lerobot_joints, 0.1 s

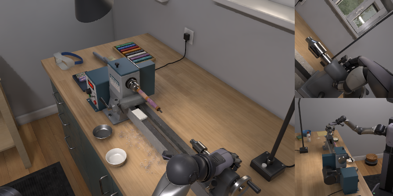R joints 147 117 79 96 50 72 -167, 332 -655 225, 29 -28 -91, 65 -64 41, 39, tips 14 14 105, 18 65 105, 4 65 106, -10 65 102. Torso joints 774. Camera -163 -558 817, 78 18 -60, 22 -98 0
{"j1.pos": 146.5, "j2.pos": 116.7, "j3.pos": 78.7, "j4.pos": 95.6, "j5.pos": 50.0, "j6.pos": 71.7, "j7.pos": -166.5, "grip.pos": 48, "thumb_x.pos": 13.7, "thumb_y.pos": 13.7, "thumb_z.pos": 104.7, "index_x.pos": 17.6, "index_y.pos": 65.1, "index_z.pos": 105.4, "middle_x.pos": 3.5, "middle_y.pos": 65.2, "middle_z.pos": 105.6, "ring_x.pos": -10.3, "ring_y.pos": 65.2, "ring_z.pos": 102.2, "t1.pos": 773.6}

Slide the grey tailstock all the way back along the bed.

{"j1.pos": 146.5, "j2.pos": 116.8, "j3.pos": 78.7, "j4.pos": 95.5, "j5.pos": 50.1, "j6.pos": 71.6, "j7.pos": -166.8, "grip.pos": 54, "thumb_x.pos": 13.6, "thumb_y.pos": 10.8, "thumb_z.pos": 104.7, "index_x.pos": 17.6, "index_y.pos": 68.5, "index_z.pos": 105.4, "middle_x.pos": 3.6, "middle_y.pos": 68.7, "middle_z.pos": 105.6, "ring_x.pos": -10.3, "ring_y.pos": 68.7, "ring_z.pos": 102.2, "t1.pos": 773.6}
